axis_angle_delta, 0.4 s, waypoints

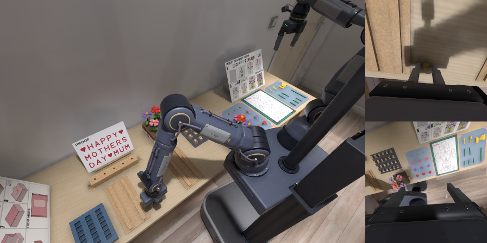R 402 -250 522, 0 0 -100, 0 -100 0, 110. L 145 584 24, 0 0 -100, 20 -98 0, 29. Base. Camera -189 653 924, 60 -34 -73, -45 -89 4

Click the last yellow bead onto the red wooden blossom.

right position: 0.0 -0.1 0.0; rotation: 0.50 -0.86 0.04 0.1
left position: -0.1 0.0 -0.9; rotation: -0.39 0.38 0.84 0.4
base: 0.0 0.0 0.0
